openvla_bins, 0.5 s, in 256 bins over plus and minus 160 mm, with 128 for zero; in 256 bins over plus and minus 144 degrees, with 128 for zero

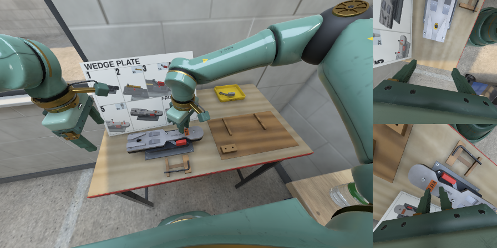R -9 14 472, 0 62 79, -57 65 -51, 22. L -272 28 371, 0 61 79, 18 78 -60, 88. Base. Head -10 52. Camera 480, 0 -62 -79

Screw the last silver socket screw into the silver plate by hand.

156 127 129 128 93 82 50 128 128 128 128 128 128 204 128 128 128 128 128
